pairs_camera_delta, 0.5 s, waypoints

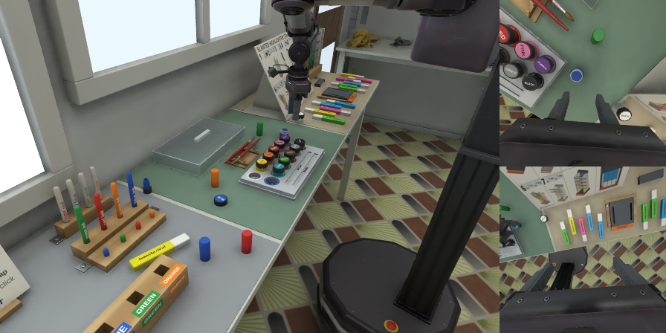R 390 -518 1206, -4 85 52, 55 -42 72, 110. L 150 -183 1155, -4 86 52, -15 -51 84, 48. Base. Camera 529, 4 -85 -52

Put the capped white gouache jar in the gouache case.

R: position x=+2 y=+0 z=+0 rotation rx=-0.1 ry=-0.1 rz=+0.1 | L: position x=+45 y=-47 z=+114 rotation rx=+0.0 ry=+12.9 rz=+7.8 | base forward=+0 left=+0 turn_left=+0.0
